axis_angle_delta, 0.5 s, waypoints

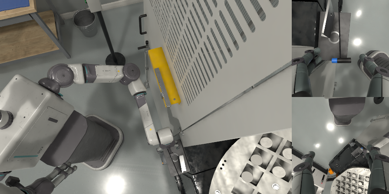R 327 -71 656, 0 0 -100, 0 100 0, 126, tips 0 -75 146, 12 74 147, -12 74 147. L 625 243 72, 27 -17 -95, -68 -73 -7, 97, tips 0 58 145, 12 -57 147, -12 -56 147. Camera 519 156 1270, -15 26 -96, 87 49 -1

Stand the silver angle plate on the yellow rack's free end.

right position: 0.1 -0.1 0.0
left position: 9.4 -3.5 2.6; rotation: 0.59 -0.18 -0.79 11.7; gripper: 9.8; thumb: 0.0 0.1 0.0; index: 0.0 0.0 0.0; middle: 0.0 0.0 0.0
